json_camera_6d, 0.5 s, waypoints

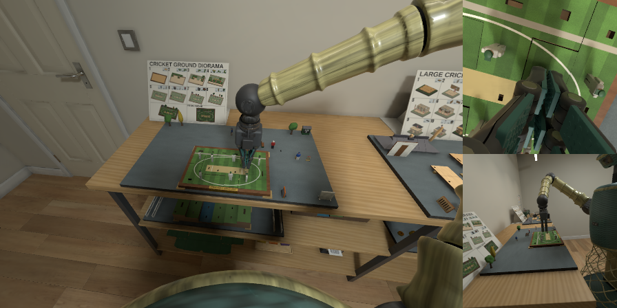R 55 24 637, 0 74 67, 99 8 -10, 2. Base. Head -7 42. Camera 510, 0 -74 -67
{"arm": {"position": [0.055, 0.024, 0.637], "rotation": [0.126, -0.663, 0.738, 0.992, 0.082, -0.095], "gripper": 0.002}, "base": [0.000, 0.000, 0.000], "head": [-0.123, 0.733]}

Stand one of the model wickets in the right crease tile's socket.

{"arm": {"position": [0.055, 0.030, 0.644], "rotation": [0.126, -0.664, 0.737, 0.992, 0.082, -0.095], "gripper": 0.000}, "base": [0.000, 0.000, 0.000], "head": [-0.121, 0.733]}
